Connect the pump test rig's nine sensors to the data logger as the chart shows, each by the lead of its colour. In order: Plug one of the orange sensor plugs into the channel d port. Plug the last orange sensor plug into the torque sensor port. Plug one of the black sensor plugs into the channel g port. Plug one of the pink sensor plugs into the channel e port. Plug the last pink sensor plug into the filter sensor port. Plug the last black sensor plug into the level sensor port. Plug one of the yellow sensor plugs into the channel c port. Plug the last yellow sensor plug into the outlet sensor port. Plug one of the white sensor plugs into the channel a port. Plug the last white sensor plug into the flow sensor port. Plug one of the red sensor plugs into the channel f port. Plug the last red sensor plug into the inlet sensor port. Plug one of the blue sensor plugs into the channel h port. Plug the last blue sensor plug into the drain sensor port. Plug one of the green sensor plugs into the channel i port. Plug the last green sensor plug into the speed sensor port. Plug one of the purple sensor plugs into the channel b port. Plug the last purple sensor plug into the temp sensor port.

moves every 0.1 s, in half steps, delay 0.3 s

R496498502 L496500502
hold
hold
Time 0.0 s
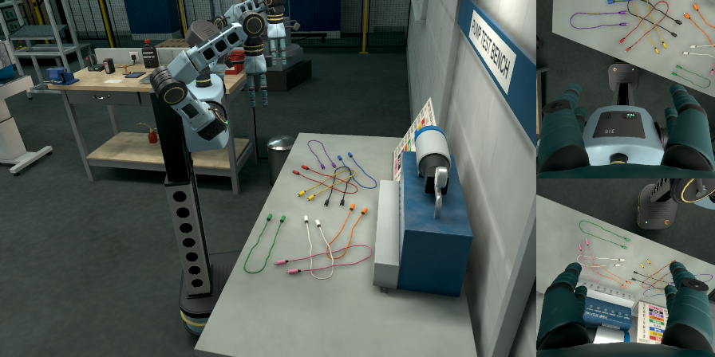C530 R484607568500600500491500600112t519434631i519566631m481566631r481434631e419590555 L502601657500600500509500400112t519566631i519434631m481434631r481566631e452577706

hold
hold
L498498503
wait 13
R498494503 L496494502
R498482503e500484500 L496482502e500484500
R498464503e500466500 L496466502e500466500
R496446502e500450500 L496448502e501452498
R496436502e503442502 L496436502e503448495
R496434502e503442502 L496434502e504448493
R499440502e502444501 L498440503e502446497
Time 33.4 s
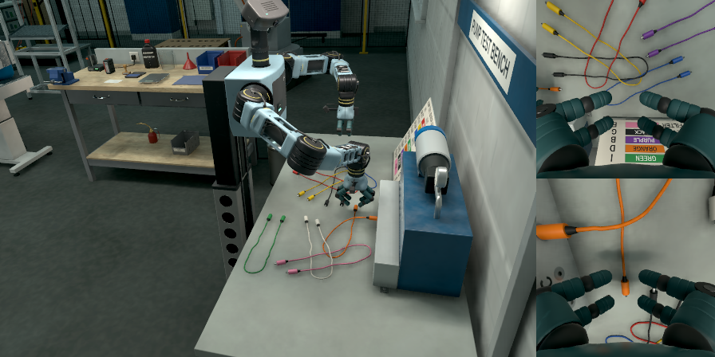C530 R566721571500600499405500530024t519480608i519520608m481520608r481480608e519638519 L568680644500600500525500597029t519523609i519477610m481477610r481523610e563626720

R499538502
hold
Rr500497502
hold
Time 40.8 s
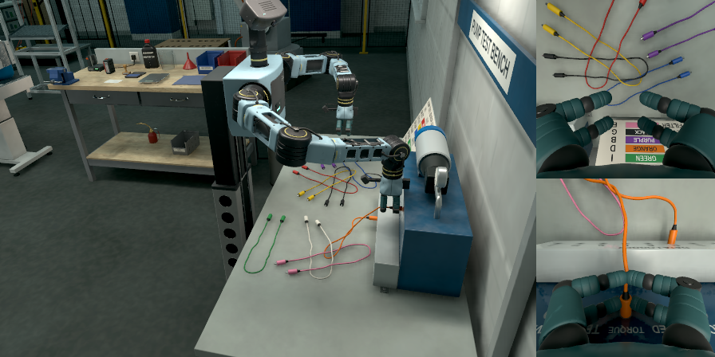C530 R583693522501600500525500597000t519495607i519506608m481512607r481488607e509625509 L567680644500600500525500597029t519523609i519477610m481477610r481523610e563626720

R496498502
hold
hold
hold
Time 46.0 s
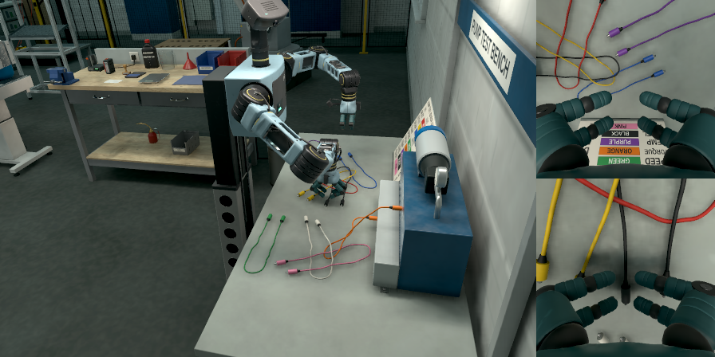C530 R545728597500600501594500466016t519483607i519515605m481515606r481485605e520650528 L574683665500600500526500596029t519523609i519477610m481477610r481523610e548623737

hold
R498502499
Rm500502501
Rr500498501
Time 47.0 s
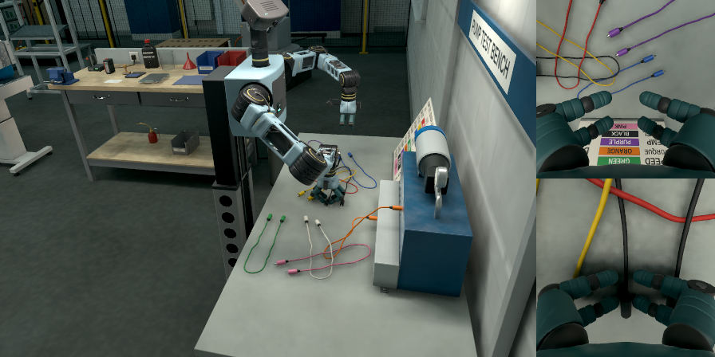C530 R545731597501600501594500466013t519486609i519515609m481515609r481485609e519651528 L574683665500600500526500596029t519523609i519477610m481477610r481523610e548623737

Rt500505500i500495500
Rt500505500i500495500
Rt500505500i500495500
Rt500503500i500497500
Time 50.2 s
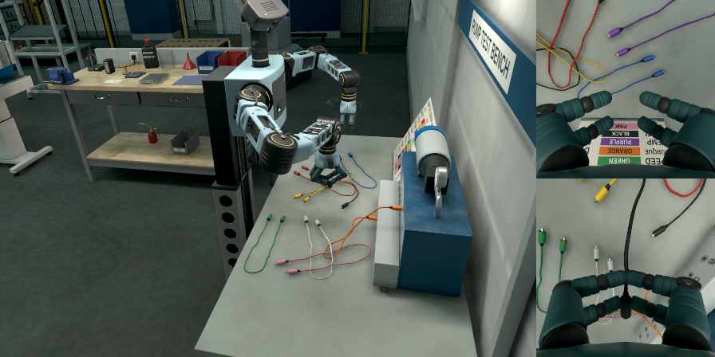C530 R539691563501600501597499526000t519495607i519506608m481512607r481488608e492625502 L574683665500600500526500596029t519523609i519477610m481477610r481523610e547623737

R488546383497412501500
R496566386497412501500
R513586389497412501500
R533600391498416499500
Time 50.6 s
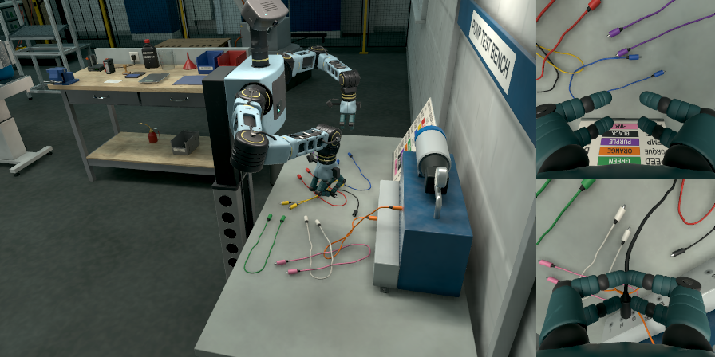C530 R536693543500600501572499570000t519495607i519506608m481512607r481488608e475621500 L574683665500600500526500596029t519523609i519477610m481477610r481523610e548623737

R559610402497436498500e556522501
R574610419497462498500e583532506
R579594442497482498500
R568570464
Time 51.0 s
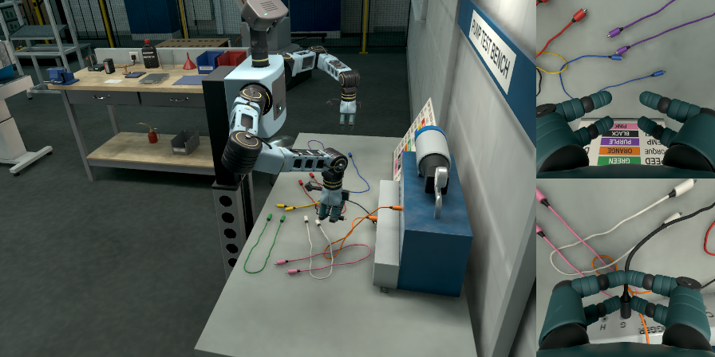C530 R541709525499600501533499594000t519495607i519506608m481512607r481488608e476623500 L574683665500600500526500596029t519523609i519477610m481477610r481523610e548623737

R545542483
hold
hold
hold
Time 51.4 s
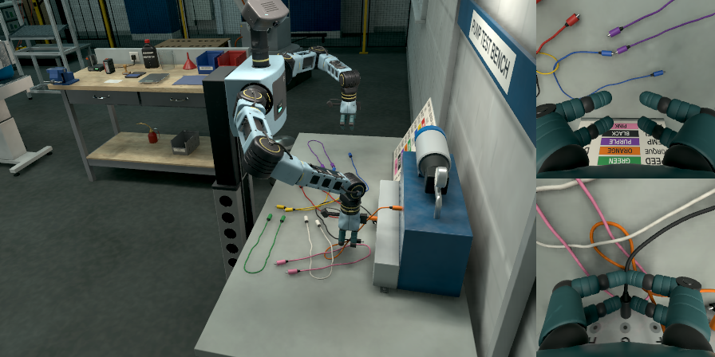C530 R552721518499600500525500597000t519495607i519506608m481512607r481488608e486628501 L574683665500600500526500596029t519523609i519477610m481477610r481523610e548623737

hold
hold
hold
R511498497
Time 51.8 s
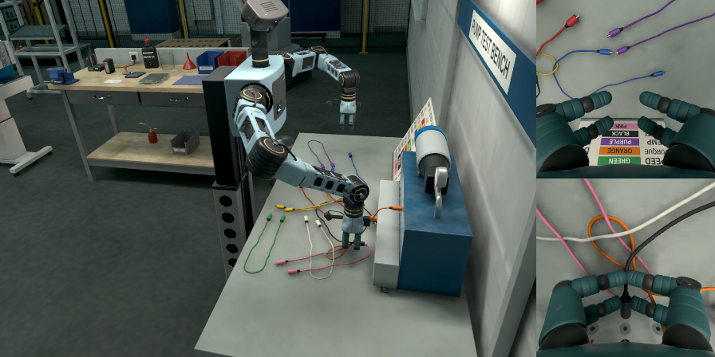C530 R554723517500600500525500597000t519495607i519506608m481512607r481488608e489629502 L574683665500600500526500596029t519523609i519477610m481477610r481523610e548623737

R523498493501500503500
R530498490
R528500491
R523498493
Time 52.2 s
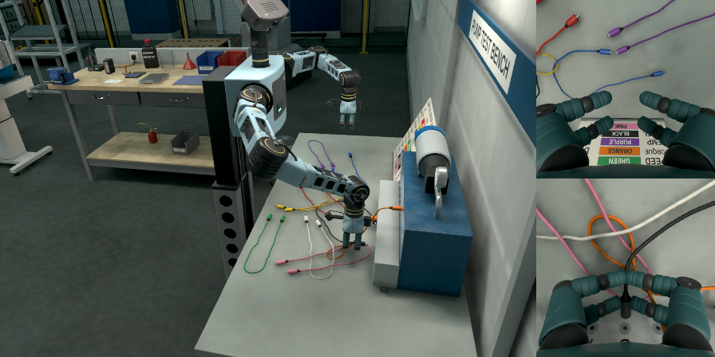C530 R555723517500600500525500597000t519495607i519506608m481512607r481488608e491629502 L574683665500600500526500596029t519523609i519477610m481477610r481523610e548623737

R519498495
R519498495
R522498495
R525498494
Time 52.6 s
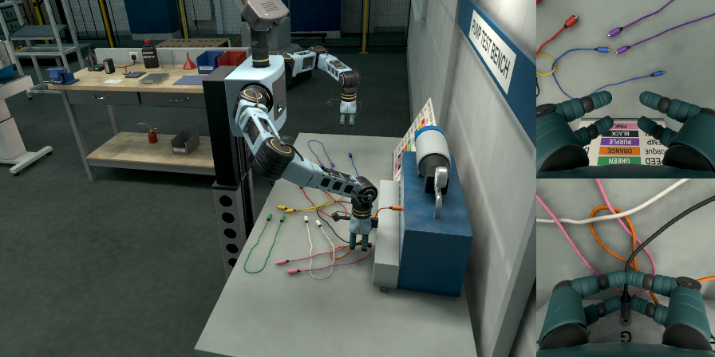C530 R560723516498600500526500597000t519495607i519506608m481512607r481488608e494630504 L574683665500600500526500596029t519523609i519477610m481477610r481523610e548623737

R528500491
hold
R516500496
R505498499
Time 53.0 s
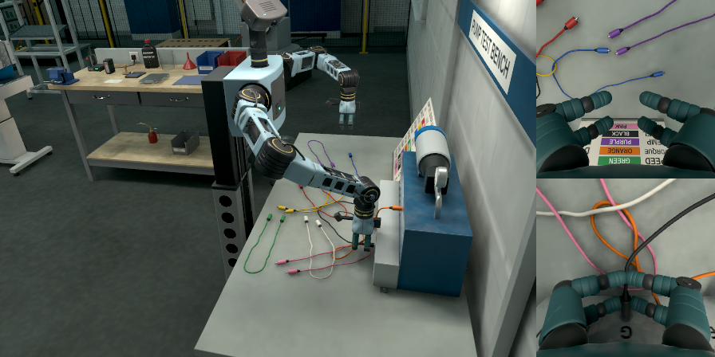C530 R562723515499600500525500597000t519495607i519506608m481512607r481488608e497631505 L573683665500600500526500596029t519523609i519477610m481477610r481523610e548623737

R497498501
R496498502
hold
R499498502m500482484
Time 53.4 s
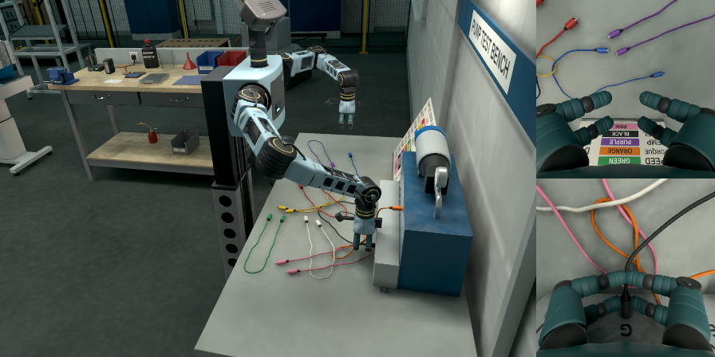C530 R562723515499600500525500597000t519495607i519506608m481512607r481488608e497631504 L573683665500600500526500596029t519523609i519477610m481477610r481523610e548623737

Rr500520482
hold
hold
Rt500510491i500484485m500484486r500518485
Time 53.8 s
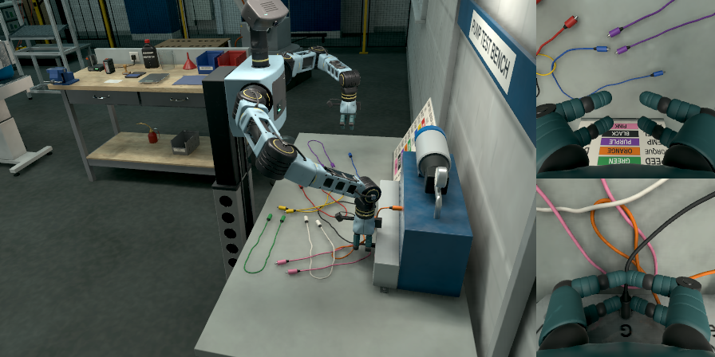C530 R562723515499600500525500597000t519495607i519506608m481512607r481488608e496631504 L574683665500600500526500596029t519523609i519477610m481477610r481523610e548623737

Rt500500497i500496494m500493494r500508493
Rt500487501i500511500m500506501r500495500
Rt500486501i500517501m500511502r500490501
Rt500483502i500518502m500512502r500489501
Rt500491501m500510502r500491501
Rt500496501i500505501m500507502r500496501
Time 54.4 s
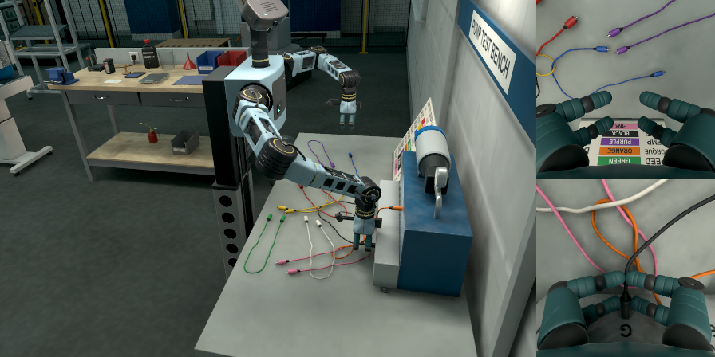C530 R562723515499600500525500597011t519486608i519513607m481516607r481484608e496631504 L574683665500600500526500596029t519523609i519477610m481477610r481523610e548623737

Ri500500501m500505501r500499500
R492484502i500499500m500503500r500501500
R484458504m500501500
R461432511500504500500
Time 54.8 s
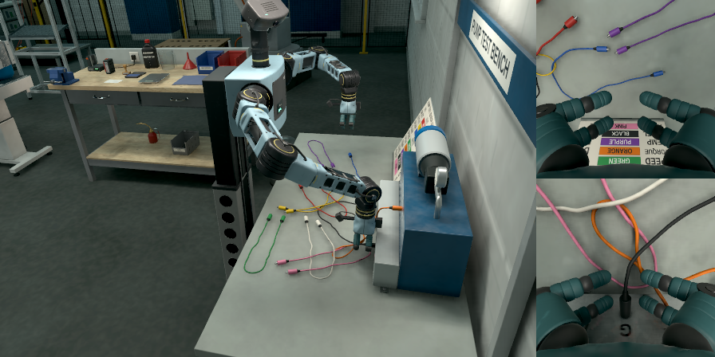C530 R562723515499600500525500597031t519477609i519524609m481526610r481476609e496631504 L574683665500600500526500596029t519523609i519477610m481477610r481523610e548623737

R430412523502510501500m500499500
R406406532502526501500m500498500
R398408537502548501500
R414410535501568503500m500498500
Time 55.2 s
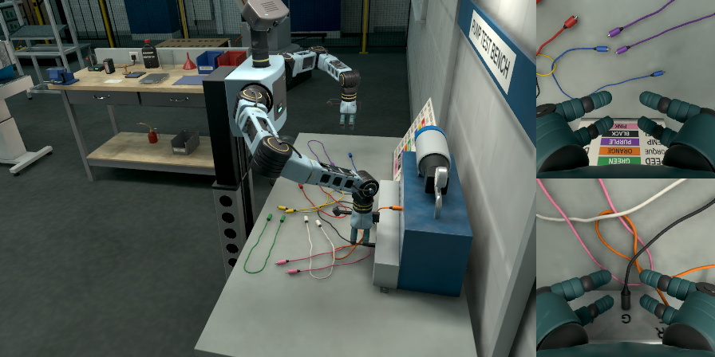C530 R557714516499600500527500596030t519477609i519523609m481525610r481477609e489627502 L574683665500600500526500596029t519523609i519477610m481477610r481523610e548623737

R440406529501580503500
R462406521501584503500
R467412513501584503500
R461426502501584503500
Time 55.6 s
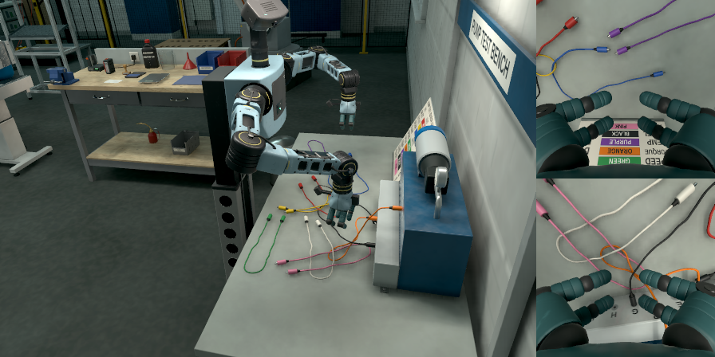C530 R543699522500600500556500583030t519477609i519523609m481523610r481477609e473621500 L574683665500600500526500596029t519523609i519477610m481477610r481523610e548623737

R445446495501584503500
R434466489501584503500
R427482486500584500500
R428492485500584500500e421490523
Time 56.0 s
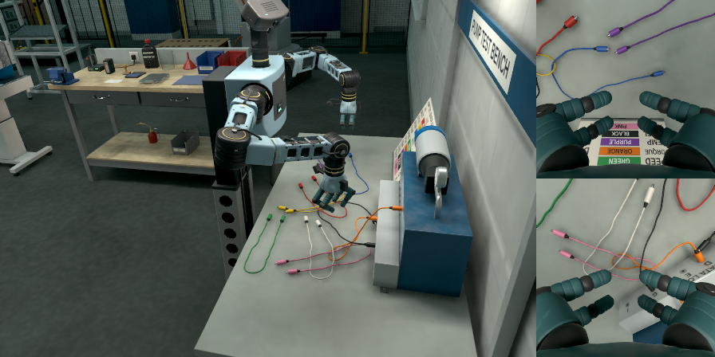C530 R537686522499600501588500548030t519477609i519523609m481523610r481477609e464618501 L574683665500600500526500596029t519523609i519477610m481477610r481523610e548623737

R429498483500584500500e423494526
R428502480501584503500e425496532
R427504477501584503500
R428506473499582502500
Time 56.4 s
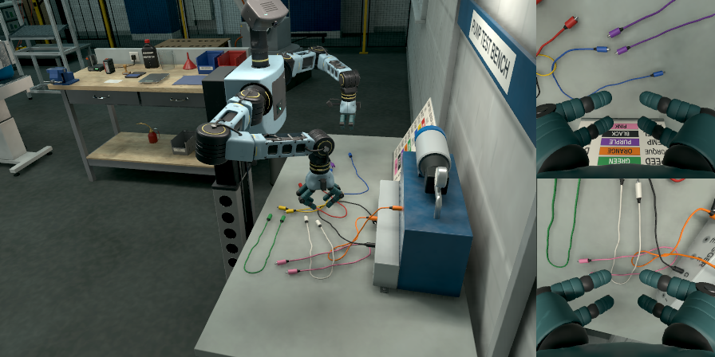C530 R525684520500600501600500502030t519477609i519523609m481523610r481477609e451616504 L574683665500600500526500596029t519523609i519477610m481477610r481523610e548623737

R427510470499582502500
R426518467500582500500e434492547
R425530469500582500500e439490547
R434550474500584500500e457496537
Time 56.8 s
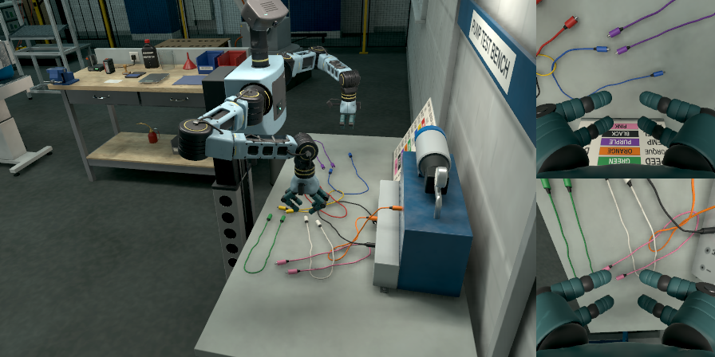C530 R514685515500600501590501456030t519477609i519523609m481523610r481477609e439614511 L574683665500600500526500596029t519523609i519477610m481477610r481523610e548623737

R452576483499584502500e482500515
R471600490499580502500
R487618495497574501500
R494618499498556499500
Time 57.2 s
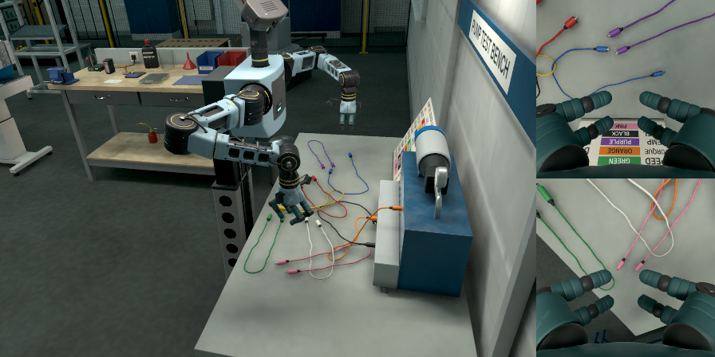C530 R503692510500600502559501419030t519477609i519523609m481523610r481477609e431613517 L574683665500600500526500596029t519523609i519477610m481477610r481523610e548623737

R497606501498534499500
R496578502
hold
R496516502
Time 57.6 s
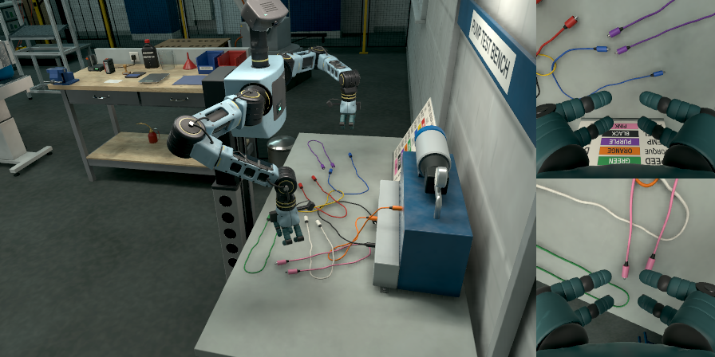C530 R501709509500600501529501404030t519477609i519523609m481523610r481477609e435614513 L574683665500600500526500596029t519523609i519477610m481477610r481523610e548623737

hold
R499500502
hold
hold
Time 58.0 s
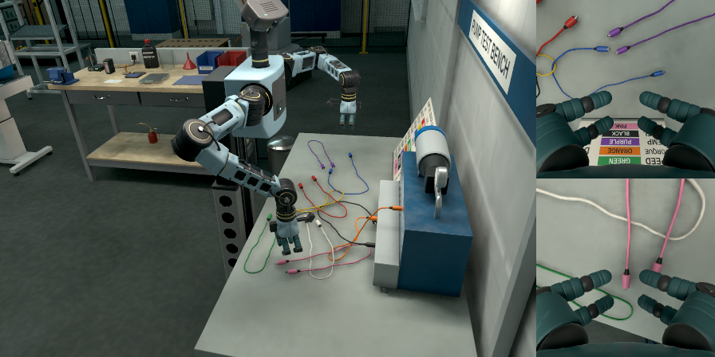C530 R501717509500600501525500403030t519477609i519523609m481523610r481477609e440616510 L574683665500600500526500596029t519523609i519477610m481477610r481523610e548623737

hold
hold
R502524501500506500500t500502499i500498499m500497498r500502499
R505552499500512500500t500507496i500490495m500489494r500510495
R505570499500512500500t500503498i500496498m500496498r500504498
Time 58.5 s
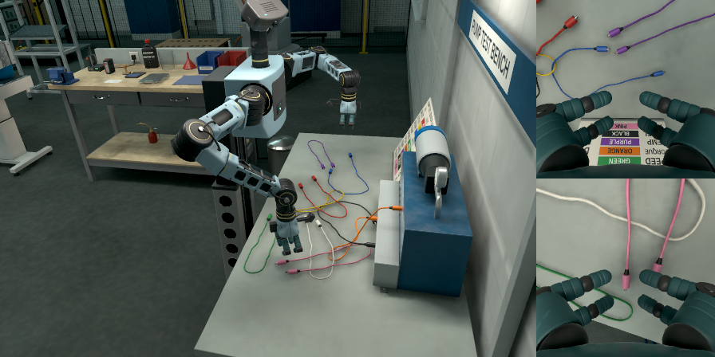C530 R501717509500600500526500403030t519477609i519523609m481523610r481477609e440616510 L574683665500600500526500596029t519523609i519477610m481477610r481523610e548623737

R504570498t500507496i500489494m500489494r500511494
R500554500t500501501i500498501m500499501r500502501
R499536502t500499502i500503503m500503503r500497503
hold
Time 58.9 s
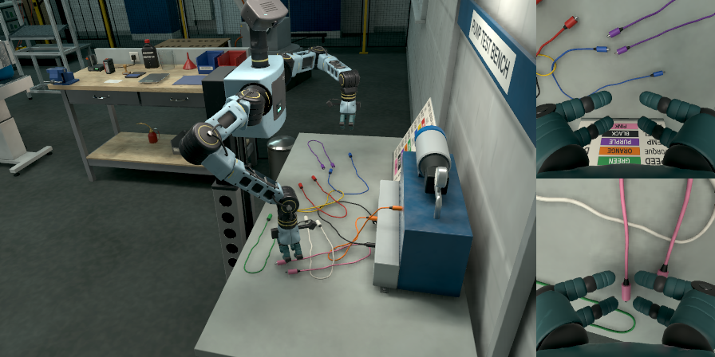C530 R502727509500600501520501402019t519482607i519516606m481516606r481484606e448618506 L574683665500600500526500596029t519523609i519477610m481477610r481523610e548623737

R498506503
hold
hold
Rm500501501
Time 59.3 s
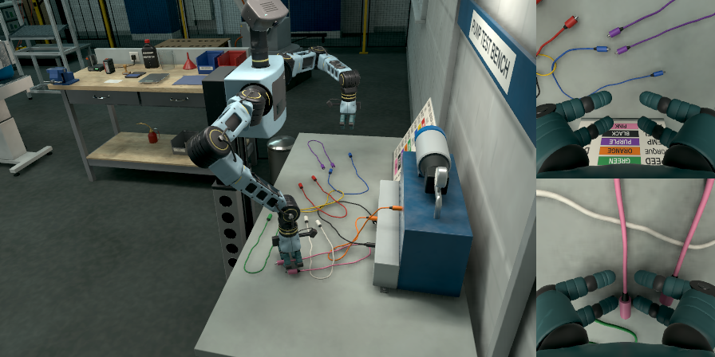C530 R502731509500600501520500402021t519482609i519518608m481518608r481482608e451619504 L574683665500600500526500596029t519523609i519477610m481477610r481523610e548623737

Rt500499501r500499501
Rt500504501i500496501m500496501r500504501
hold
Rt500505500i500495500m500495500r500505500
R498502499t500505500i500495500m500495500r500505500
Rt500505500i500495500m500495500r500505500
